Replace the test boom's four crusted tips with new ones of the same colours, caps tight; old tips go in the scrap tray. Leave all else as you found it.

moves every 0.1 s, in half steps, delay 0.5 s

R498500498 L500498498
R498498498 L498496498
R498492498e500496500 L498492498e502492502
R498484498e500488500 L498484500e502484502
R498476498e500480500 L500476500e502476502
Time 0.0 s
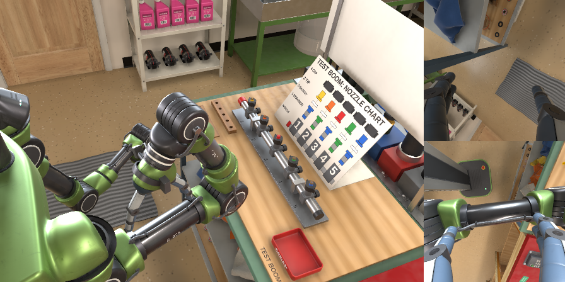C545 R473675368500600500578500563126t500425646i512574647m488574647e509699399 L436825536525588541428545447126t500575645i512426647m488426647e387778451

R498470498e500474500 L500468500e502468502
R498462498e500466500 L500460498e502460502
R498454498e500458498 L498452498e502452502
R498446498e500450500 L498444498e502448502
R498438498e502442500 L498438498e502446502
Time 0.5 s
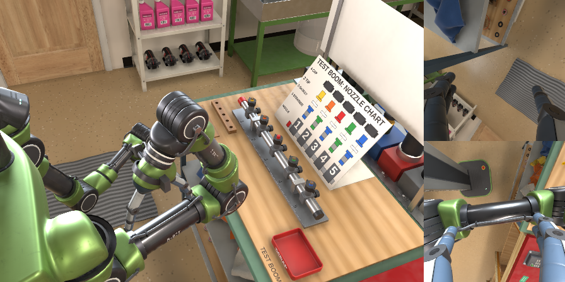C545 R473674368500600500578500563126t500425646i512574647m488574647e509698399 L436824536525588541428545447126t500575645i512426647m488426647e387777451

R498436498e502440500 L500436500e502446502
R498440498e502442500 L500438500e502446502
R500446498e500448498 L500444500e502446502
R500444498e500448498 L498444498e502446502
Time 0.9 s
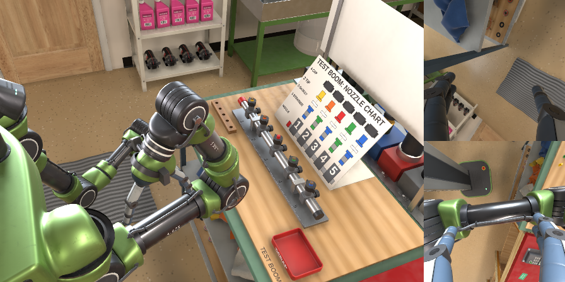C545 R473668368500600500578500563126t500425646i512574647m488574647e509692399 L436818536525588541428545447126t500575645i512426647m488426647e387771451

R498444496e500448498 L498444498e502446502
R498448496e500450500 L498446498e502446502
R498448496e500452500 L500446498e502446502
R498446498e500450500 L500446498e502446502
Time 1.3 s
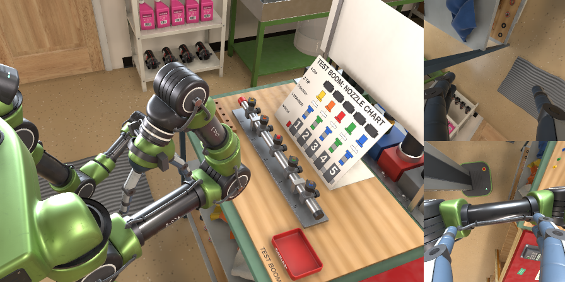C545 R473657368500600500578500563126t500425646i512574647m488574647e509682399 L436808536525588541428545447126t500575645i512426647m488426647e387762451

R498446498e500450500 L500446498e502446502
R498448498e500452500 L498448500e502446502
R498448498e500450500 L498446500e502446502
R498448498e500452500 L498446500e502446502
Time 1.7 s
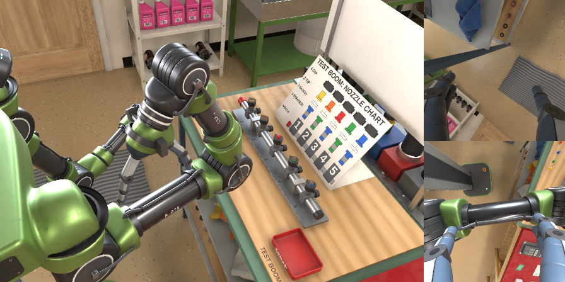C545 R473648368500600500578500563126t500425646i512574647m488574647e509672399 L436799536525588541428545447126t500575645i512426647m488426647e387753451

R498448498e500452500 L500444498e502446502
R498448498e500452500 L500446498e502446502
R498444498e500448500 L500444498e502446502
R498444498e500448500 L498444498e502446502
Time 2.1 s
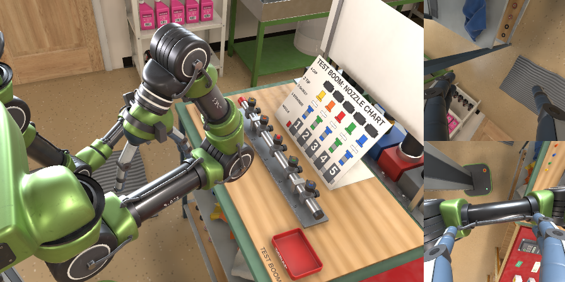C545 R473639368500600500578500563126t500425646i512574647m488574647e509663399 L436790536525588541428545447126t500575645i512426647m488426647e387744451

R498446498e500450500 L498444498e502446502
R498448496e500452498 L498446498e502446502
R498450496e500454498 L498448498e502446502
R498446496e500450498 L500446498e502446502
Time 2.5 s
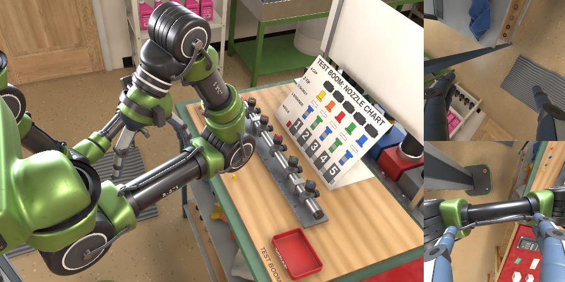C545 R473631368500600500578500563126t500425646i512574647m488574647e509655399 L436781536525588541428545447126t500575645i512426647m488426647e387735451

R498446498e500450500 L500446498e502446502
R498446498e500450500 L500446500e502446502
R498446498e500450500 L498444500e502446502
R498448498e500452500 L498446500e502446502
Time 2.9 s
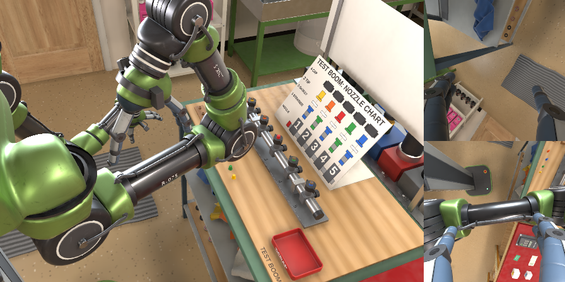C545 R473622368500600500578500563126t500425646i512574647m488574647e509646399 L436772536525588541428545447126t500575645i512426647m488426647e387726451

R498446498e500450500 L498444498e502446502
R498448498e500452500 L498448498e502446502
R498448498e500452500 L498448498e502446502
R498448496e500452498 L498448498e502446502
